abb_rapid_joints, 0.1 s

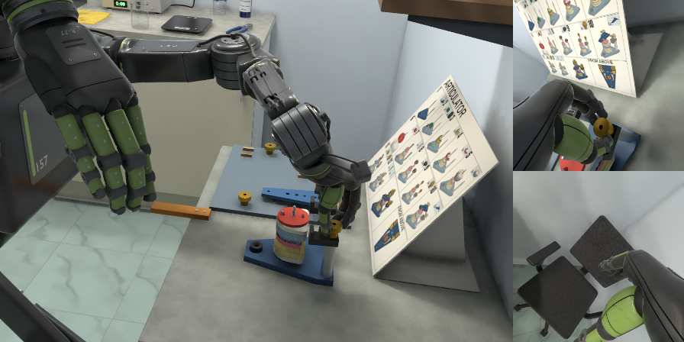R joints 148 61 -95 113 -84 114 -105, 356 -310 379, 0 0 -100, 86 -51 0, 96, tips 15 -12 123, 21 106 124, 4 106 125, -13 107 122, -28 104 102. L joints 99 3 -96 66 68 -105 115, 579 43 124, 0 -1 -100, -55 -84 1, 21, tips 15 -28 124, 24 -65 125, 6 -63 125, -10 -40 59, -21 -40 54. Torso joints 380. Base. Camera 583 -726 645, -16 85 -49, 97 22 7
T_ROB_R: MoveAbsJ [148.0,60.7,-95.1,113.1,-83.8,114.4,-105.1], vmax, fine, tool0;
T_ROB_R: g_MoveTo 96.0;
T_ROB_R: Set_thumb [15.0,-12.0,123.1];
T_ROB_R: Set_index [21.1,105.7,124.2];
T_ROB_R: Set_middle [4.0,106.2,125.3];
T_ROB_R: Set_ring [-12.5,106.7,121.6];
T_ROB_R: Set_little [-28.1,104.4,102.2];
T_ROB_L: MoveAbsJ [98.9,3.3,-96.3,66.1,67.7,-105.1,114.9], vmax, fine, tool0;
T_ROB_L: g_MoveTo 20.7;
T_ROB_L: Set_thumb [15.3,-28.3,124.1];
T_ROB_L: Set_index [23.5,-64.7,124.7];
T_ROB_L: Set_middle [5.7,-63.2,124.9];
T_ROB_L: Set_ring [-9.9,-40.4,59.3];
T_ROB_L: Set_little [-21.3,-39.8,53.6];
Set_torso [380.2];
Set_base [0.0,0.0,0.0];

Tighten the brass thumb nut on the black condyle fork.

T_ROB_R: MoveAbsJ [147.9,60.7,-95.2,113.0,-83.8,114.4,-105.1], vmax, fine, tool0;
T_ROB_L: MoveAbsJ [100.1,12.2,-96.9,80.2,63.9,-92.2,99.3], vmax, fine, tool0;
T_ROB_L: g_MoveTo 6.1;
T_ROB_L: Set_thumb [15.5,-42.5,120.0];
T_ROB_L: Set_index [22.7,-58.4,123.1];
T_ROB_L: Set_middle [6.3,-57.2,122.1];
T_ROB_L: Set_ring [-10.0,-41.2,58.0];
T_ROB_L: Set_little [-21.3,-40.8,51.6];
